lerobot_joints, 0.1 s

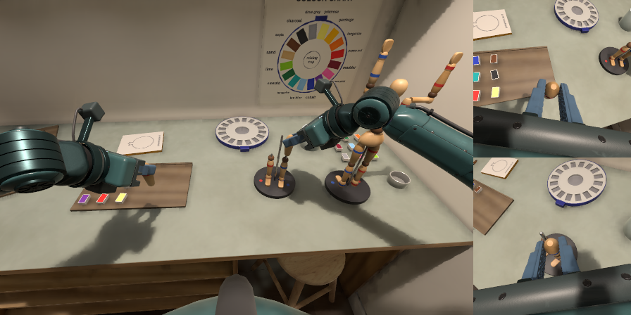R joints 62 49 -58 104 72 -60 4, 558 -144 173, 50 49 -71, 71 -71 0, 21. L joints 62 69 -61 139 51 -68 51, 440 199 188, 67 -24 -71, -34 -94 0, 21. Torso joints 368. Base. Head 0 41. Camera 113 0 504, 75 0 -66, 0 -100 0
{"right_j1.pos": 62.5, "right_j2.pos": 49.1, "right_j3.pos": -57.9, "right_j4.pos": 104.5, "right_j5.pos": 72.1, "right_j6.pos": -59.6, "right_j7.pos": 3.9, "right_grip.pos": 19, "left_j1.pos": 61.7, "left_j2.pos": 69.2, "left_j3.pos": -61.3, "left_j4.pos": 138.9, "left_j5.pos": 51.0, "left_j6.pos": -68.3, "left_j7.pos": 51.3, "left_grip.pos": 19, "t1.pos": 367.9, "forward.pos": 0.0, "left.pos": 0.0, "turn_left.pos": 0.0, "pan.pos": -0.1, "tilt.pos": 41.2}

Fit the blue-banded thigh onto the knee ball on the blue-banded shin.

{"right_j1.pos": 62.3, "right_j2.pos": 49.0, "right_j3.pos": -58.0, "right_j4.pos": 104.2, "right_j5.pos": 72.0, "right_j6.pos": -59.4, "right_j7.pos": 3.7, "right_grip.pos": 0, "left_j1.pos": 61.7, "left_j2.pos": 69.3, "left_j3.pos": -61.3, "left_j4.pos": 138.9, "left_j5.pos": 51.0, "left_j6.pos": -68.3, "left_j7.pos": 51.3, "left_grip.pos": 0, "t1.pos": 367.9, "forward.pos": 0.0, "left.pos": 0.0, "turn_left.pos": 0.0, "pan.pos": -0.1, "tilt.pos": 41.2}
